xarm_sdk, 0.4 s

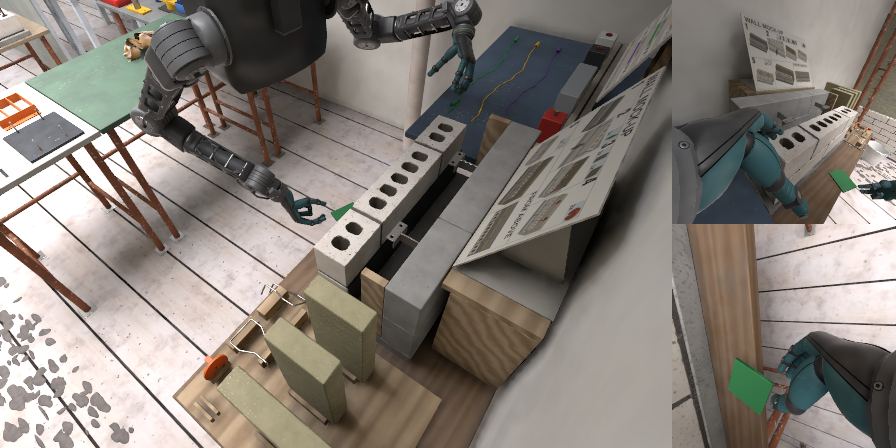R 233 -66 736, 53 82 -20, 17 -33 -93, 34, tips 15 23 124, 24 71 125, 6 71 125, -10 40 66. L 323 370 1040, -14 -70 -70, -96 27 -9, 96, tips 15 12 123, 21 -106 124, 4 -106 125, -13 -107 122. Base. Camera 905 -542 1672, -50 39 -78, 67 74 -6
right.set_servo_cartesian([233.4, -66.1, 735.6, -102.1, -18.4, -29.1])
right.set_gripper_position(297)
right.move_thumb(15.0, 22.8, 124.2)
right.move_index(23.6, 71.2, 125.3)
right.move_middle(6.3, 71.4, 125.2)
right.move_ring(-9.9, 40.1, 66.2)
left.set_servo_cartesian([323.0, 370.4, 1040.3, -172.8, -44.9, -111.0])
left.set_gripper_position(850)
left.move_thumb(15.1, 12.0, 123.1)
left.move_index(21.1, -105.7, 124.2)
left.move_middle(4.0, -106.2, 125.3)
left.move_ring(-12.5, -106.9, 121.5)
base.move(0.0, 0.0, 0.0)

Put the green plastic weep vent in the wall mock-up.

right.set_servo_cartesian([233.8, -68.1, 721.7, -91.6, -2.8, -46.3])
right.set_gripper_position(301)
right.move_thumb(15.1, 22.5, 124.3)
right.move_index(23.6, 71.8, 125.0)
right.move_middle(6.3, 71.6, 125.3)
right.move_ring(-9.9, 40.1, 66.3)
left.set_servo_cartesian([323.1, 370.3, 1040.2, -172.8, -44.9, -111.1])
left.move_thumb(15.0, 12.0, 123.1)
left.move_index(21.1, -105.6, 124.2)
base.move(0.0, -0.1, 0.0)
